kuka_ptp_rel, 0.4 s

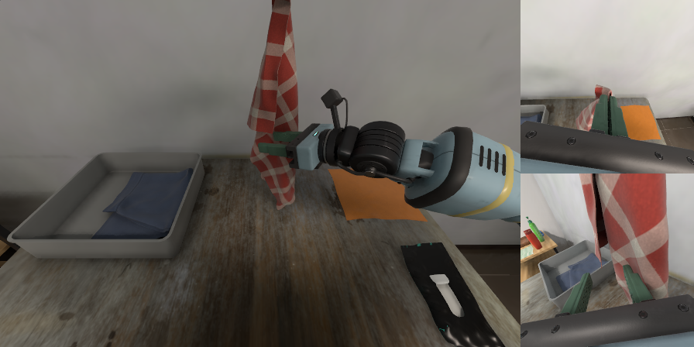R joints 110 42 -78 109 -121 26 -153, 605 -25 1035, 56 79 -26, 81 -58 0, 50. L joints 147 8 -67 76 62 -88 52, 606 -27 1306, 82 -21 -53, -25 -97 0, 2. Torso joints 360. Base. Head 0 40. Camera 216 0 1270, 76 0 -64, 0 -100 0

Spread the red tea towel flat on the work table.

R: PTP_REL {A1 0.25, A2 -0.27, A3 -0.29, A4 -0.71, A5 0.66, A6 -0.34, A7 -0.64}
L: GRIP(0.0)
